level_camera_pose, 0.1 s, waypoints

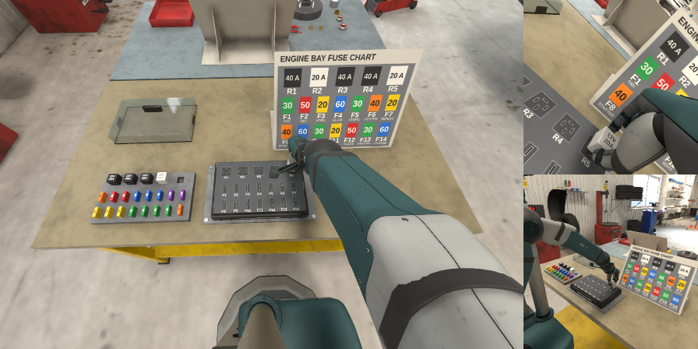R 91 527 316, 0 100 0, -4 0 100, 12, tips 16 28 124, 15 66 125, 7 45 62. Base. Head 88 62. Camera 613, 0 88 47, 100 0 0
R523632329500600500496500600012t500500500i500500500m500500500 B500500500 E500500

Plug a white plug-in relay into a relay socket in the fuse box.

R523632329500600500497500600000t501517495i502483495 B501500500 E498500
